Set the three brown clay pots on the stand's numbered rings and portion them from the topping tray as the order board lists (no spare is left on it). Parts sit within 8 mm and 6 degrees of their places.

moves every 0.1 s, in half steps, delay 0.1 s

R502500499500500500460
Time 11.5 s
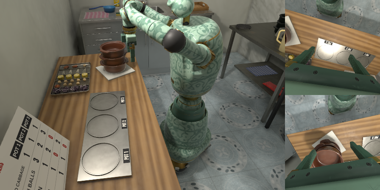C537 R479634594499600500520501402110e498601661 L484624499500600500520500402110e532581446

R500500500500502500460 L502500499
R496500502500506500460 L504500498
R491500505500512500460 L503500494
R486502507503518501500 L505500488
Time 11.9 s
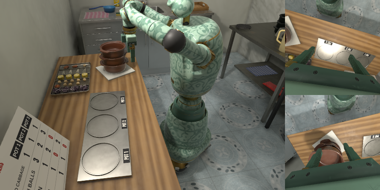C537 R478634594499600501517501401055e497601661 L484624499500600500520500402110e532582446

R481504510503524501500 L508502485
R474506511503530501500 L509504482
R473506512503532501500 L510506481
R472504510503534501500 L513508477
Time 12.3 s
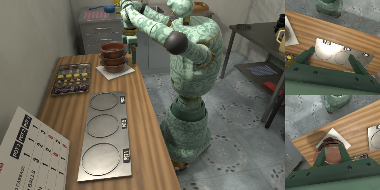C537 R473635597499600503497503400040e497601661 L485625495500600500520500402110e534582444

R473504510502534499500 L516508471
R473506510503534501500 L518510466
R474506511503532501500 L517510464
R473506512503532501500 L516510462
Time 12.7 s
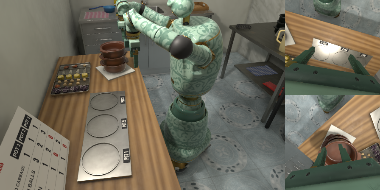C537 R466637600501600505468505405040e496602660 L489627487500600500520500402110e539586437

R473506512502534499500 L518510461
R473506512504534498500 L518510461
R474506511504532498500 L518510461
R474506511503532501500 L519510463
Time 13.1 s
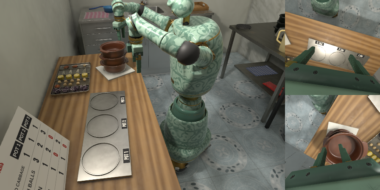C537 R461638602503600506447507415040e495603659 L492629480500600500520500402110e544588432

R474506511503534501500 L521510462
R473504512502534499500 L521510462
R473504512502534499500 L520510460
R473506512502532499500 L520510460
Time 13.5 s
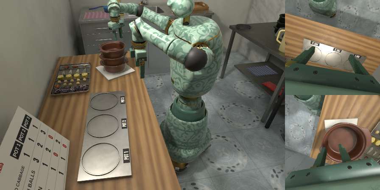C537 R454639605506600507425509434040e494603657 L497632470500600500520500402110e552593426

R472506510502532499500 L521510462
R473506510502534499500 L522508464
R473506510502534499500 L519508463
R473506510502532499500 L519510463
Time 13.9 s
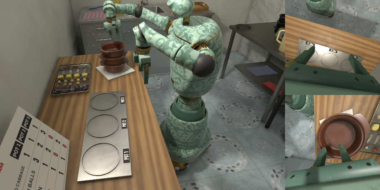C537 R448641607509599506412511453040e492604655 L500634463500600500520500402110e557597423

R473506510501532497500 L519510463
R473506510501534497500 L519510463
R473506510502534499500 L518510461
R473506510502532499500 L518508461
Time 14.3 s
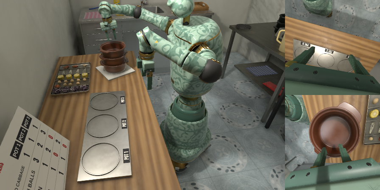C537 R441643609513599504403513481040e490605652 L505637453500600500520500402110e566602419

R474506511499532498500e489514488 L520508460
R476506510499534498500 L519510463
R473506510502534499500 L517510464
R471506509502532499500 L517510464
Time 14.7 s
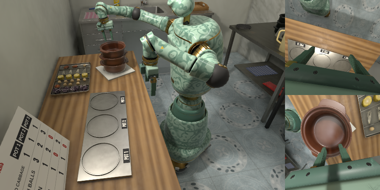C537 R436644612515599500401515506040e487607649 L509639444500600500520500402110e572606417

R472506508499532498500 L516510467
R473506510499534498500 L516508471
R474506511499534498500 L514506475
R473506510499532498500 L511506478
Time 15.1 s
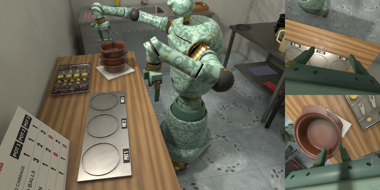C537 R429646614517598495407518531040e485608644 L512641437500600500520500402110e577610416

R475504509500530500500 L509506482
R477504508500526500500 L508504485
R483502507500518500500 L506502490
R488500504500512500500 L504500495
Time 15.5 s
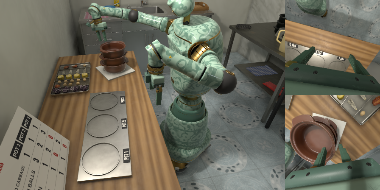C537 R425647615517598492414519548040e483609641 L513642434500600500520500402110e579612416

R495500503500506500500 L501500497
R500500500500502500500
hold
R501498502
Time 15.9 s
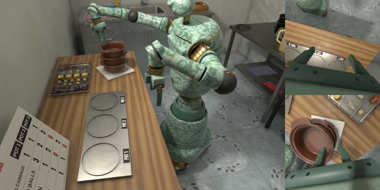C537 R424647616517598491416519551040e483609639 L513643434500600500520499402110e579612416

R501498502
hold
hold
hold
R502498499
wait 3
R503506501
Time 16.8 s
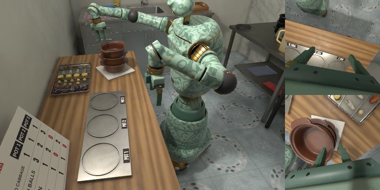C537 R424647616517598491416519551040e483609640 L513643434500600500520499402110e579612416

R504516500
R506526499
R506534499
R506536499
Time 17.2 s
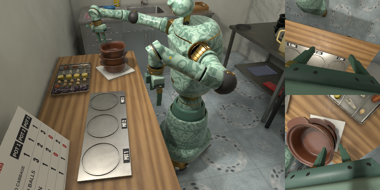C537 R424651615517598491416519551040e483611641 L513643434500600500520500402110e579612416

R506538499
R508538498
R509538495498500501500
R507530496
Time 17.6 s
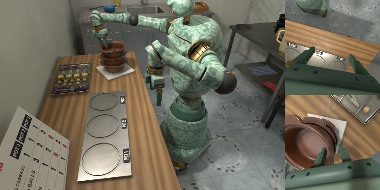C537 R426661614517598491416519551040e484618645 L513643434500600500520500402110e579612416

R506518499
R504508500
Re499510503
hold
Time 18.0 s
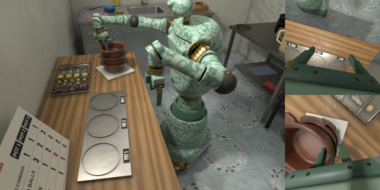C537 R427664614516598491416519551040e484621646 L513643434500600500520500402110e579612416

R500498500500500500460
hold
hold
hold
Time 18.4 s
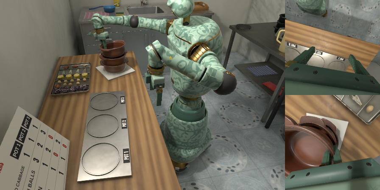C537 R427664614516598491416518551008e484621646 L513643434500600500520500402110e579613416

hold
hold
hold
hold
R501492502497500499500
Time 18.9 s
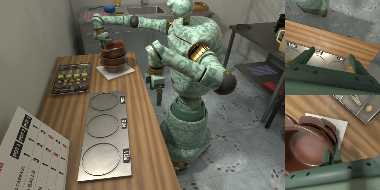C537 R427664614515598492416517552008e484621647 L513643434500600500520500402110e579613416

R499484503500500500500
R501472502500500500500 L503498501
R503464501498500501500
R504460500501500502500
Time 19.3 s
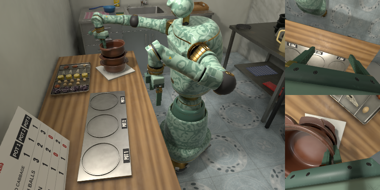C537 R426660615512599493416514552008e485619647 L513643434500600499520499402110e579613416

R504454498
R505454488500502500500
R509458475501506502500
R518466457501512502500
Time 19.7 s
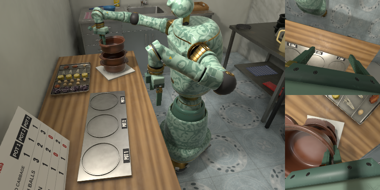C537 R426652612508600496416509554008e485615647 L513643434500600499520499402110e579613416

R525474440499514498500
R528484429498516496500
R531492425497516495500
R533494426495516496500
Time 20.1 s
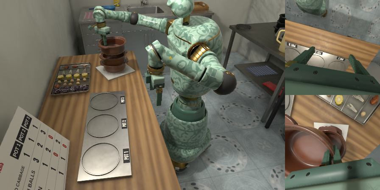C537 R431649599506600496423507564008e484615644 L513643434500600500520499402110e579613416

R535494425495516496500
R534494423497516495500
R534494423497516495500e489500465
R534494423496518497500e490496464
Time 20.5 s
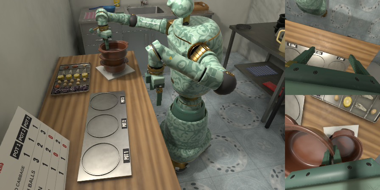C537 R438649580506600495435508575008e480617636 L513643434500600499520499402110e579613416

R532492424496518497500e490500460
R531494425495516496500e487506455
R531500425495516496500
R530504423495518496500
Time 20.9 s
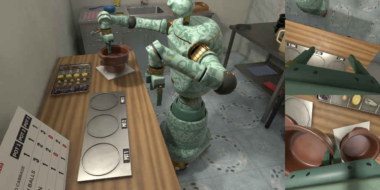C537 R444650566505600494445508583008e478617628 L513643434500600499520499402110e579612416

R531506425496518497500e494506451
R531508425496518497500e496508450
R531510425496518497500e495516448
R531516425496520497500e497524447
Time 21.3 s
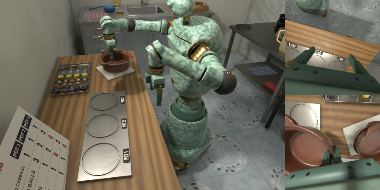C537 R450653547504600494461507592008e476620614 L513643434500600499520499402110e579613416

R532520427495520498500e502524447
R532520429495518498500e505516450
R531522430495518498500e505514450
R528528429495520498500e508522446
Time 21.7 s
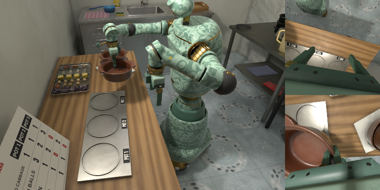C537 R456658533503600494474507596008e476622604 L513643434500600500520499402110e579612416

R525530428495520498500e511526444
R528526429495520498500e514518445
R531524430493520499500e517514446
R531524430493520499500e519514447
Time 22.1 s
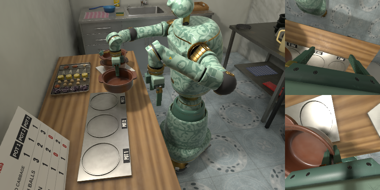C537 R462666517502600493491507599008e479626591 L513643434500600500520499402110e579612416

R530526432496520500500e521510446
R526526437496518500500e522510448
R523520440494516501500e521506455
R520514453494512501500e518502466
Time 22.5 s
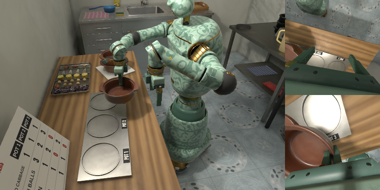C537 R468673501501600493509506599008e486628574 L513643434500600500520499402110e579612416

R515510465494510501500e514504475
R509504475494508501500e509506486
R506500486494504501500e503506494
R501496493e499504503
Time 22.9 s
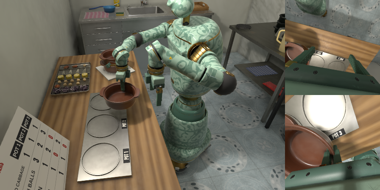C537 R471676496501600493515507599008e489628569 L513643433500600500520500402110e579612416

Re498504505
R502494499494500501500
R502492499492500502500
hold
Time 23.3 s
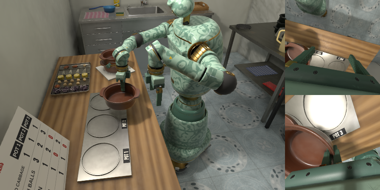C537 R471676495500600492515508599008e489629570 L513643434500600500520500402110e579612416

R500494500
hold
R501494497495500503500 B501501501
B503502502
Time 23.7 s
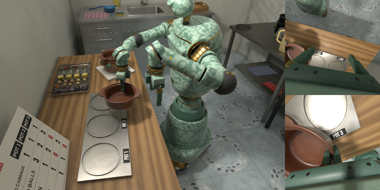C537 R471676495499600491515509599008e489629569 L513643433500600500520499402110e579612415

B506503503
B508505505
B510506507
R502492499 B513507508
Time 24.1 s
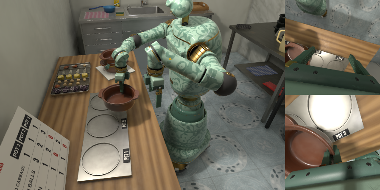C537 R469676491499600491514509599008e487629567 L512643430500600500521499402110e579612414

B515509509
B516510510
B518511511
B520512513
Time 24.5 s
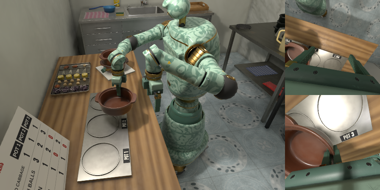C537 R465676481500600491510509599008e479629556 L510643421500600500525500403110e577612406

B521513514
B522514514
B523514514
B524514515
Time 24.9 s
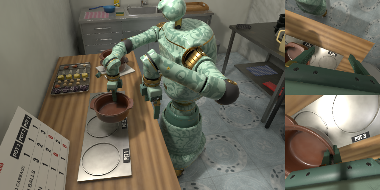C537 R460676469500600491506509599008e473629547 L508643412500600500528500404110e576612400

B525515516
B525515516
B525515516
B525516516
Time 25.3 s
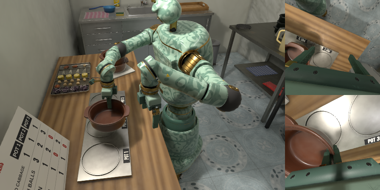C537 R455676452501600491501509600008e462629529 L506643397500600500534500406110e574612389

B525515515
B525515515
B524514515
B522513514
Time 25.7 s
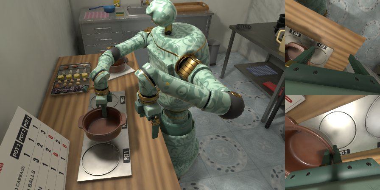C537 R451676439501600491497509600008e456629517 L504643386500600500538500407110e573612381

B521513513
B520512512
B518511512
B516510511
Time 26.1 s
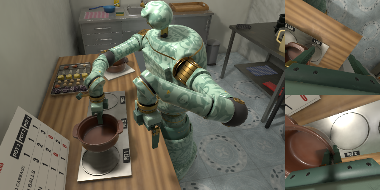C537 R448676426501600491493509599008e450629504 L503643375500600500541500409110e572612373

B514509509
B513508507
B511506506
B508504505
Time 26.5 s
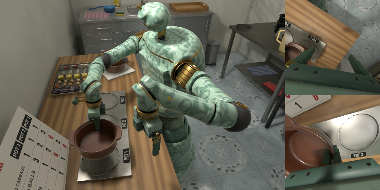C537 R446676417502600491490509599008e445629494 L503643367500600500544500410110e571612367

B505503504
B503502502
hold
hold
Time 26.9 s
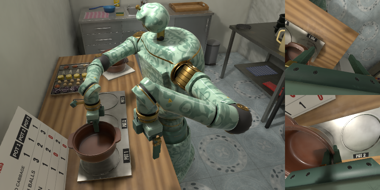C537 R446676415502600491489509599008e444629491 L503643366500600500545500410110e571612365

hold
hold
hold
R503496501
R504500503
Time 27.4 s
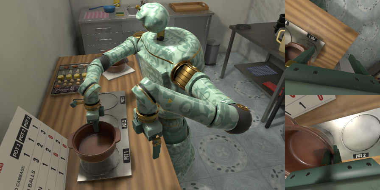C537 R446676415502600491489509599008e444629491 L503643366500600500545500410110e571612365

R504506500496502500500e501496497
R508510498497504499500e504496495 Le501500502
R511516499497504499500e502508495
R509522500497504499500e498518496
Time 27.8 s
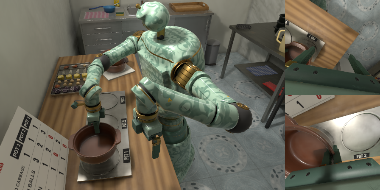C537 R447679415501600493491508599008e446629491 L503642366500600500544499410110e572612365

R508522498496504500500e501518497
R510522497e501520497
R508518498495502498500e499518498
R504516500e497516499
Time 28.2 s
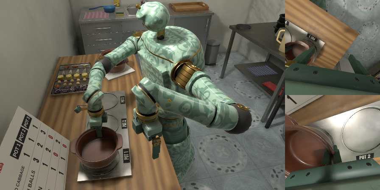C537 R449686415501600494494506600008e447633490 L503643366500600500545500410110e571612365

R500508500e496510500
R500502500e496506500
Re495504498
hold
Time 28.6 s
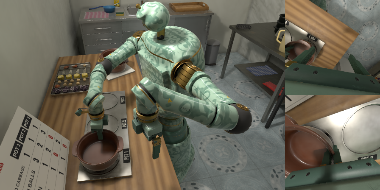C537 R449689414502600494494506600008e448634490 L503643366500600500544499410110e571612365

hold
hold
R500494500
R502498499
R502500499
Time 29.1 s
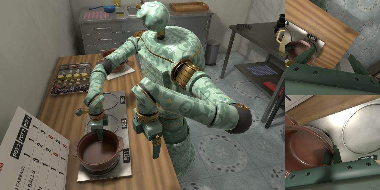C537 R449690415502600494494506600008e448635490 L503643366500600500544500410110e571612365

R502500499
R502498499
R502500499
R501500497
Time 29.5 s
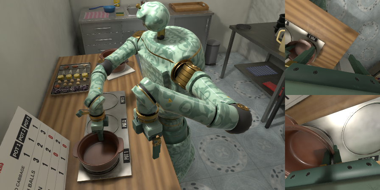C537 R449691414502600494494506600008e448636490 L503643366500600500545500410110e571612365

R499500498
R499500498
R502500499496498502500
R502500499
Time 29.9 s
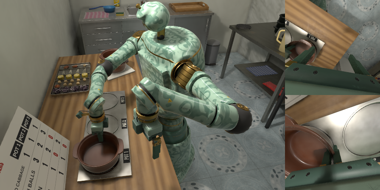C537 R449693414501600494494506600008e449636490 L503643366500600500544500410110e571612365

R501500497494500501500
R501502497
R502502499
R501492502
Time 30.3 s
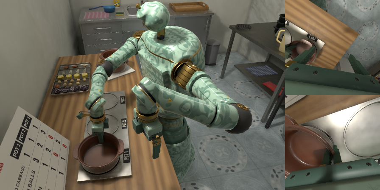C537 R449694414501600492494508599008e448637490 L503643366500600500544500410110e571612365

R501490502498500501500
R500492500
hold
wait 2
R501498497503500501530
